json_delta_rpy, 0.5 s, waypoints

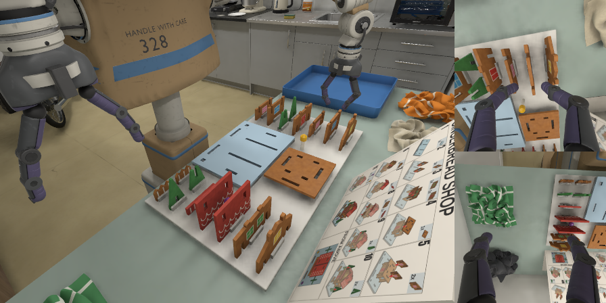R 333 -372 325, 0 0 -100, 0 100 0, 126, tips 0 -74 146, 0 74 147. L 466 322 145, 0 0 -100, 99 -12 0, 39, tips 0 27 146, 0 -28 147. Base. Camera 654 -454 528, -52 60 -61, 78 62 -7

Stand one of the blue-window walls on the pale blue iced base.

{"right": {"position": {"x": -0.1, "y": 0.0, "z": 0.0}, "rotation": {"roll": -0.1, "pitch": 0.0, "yaw": 0.0}}, "left": {"position": {"x": 1.2, "y": 3.8, "z": -14.8}, "rotation": {"roll": -0.1, "pitch": -0.4, "yaw": 7.0}, "grip": 0.17, "thumb": {"thumb_x": 0.0, "thumb_y": -9.9, "thumb_z": -2.2}, "index": {"index_x": 0.0, "index_y": 13.1, "index_z": -3.3}}}
